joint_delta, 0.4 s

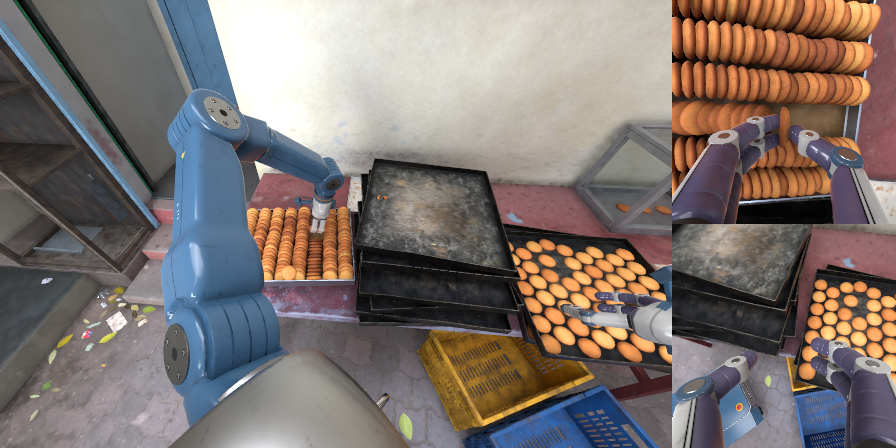R joints 144 -5 99 63 -39 -16, 624 -76 1009, 30 53 -79, 87 -50 0, 58, tips 0 -38 145, 12 37 147, -12 37 147. L joints 141 60 95 -80 -55 -112, 444 560 837, -8 23 -97, 62 77 13, 6, tips 0 13 146, 12 -11 147, -12 -11 147. Torso joints 705. Camera 129 62 1467, 43 53 -73, 77 -64 -1

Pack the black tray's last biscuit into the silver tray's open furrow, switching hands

R500500500500500500499t500500500i500500500m500500500 L446474488514551510494t500491496i500507497m500507497
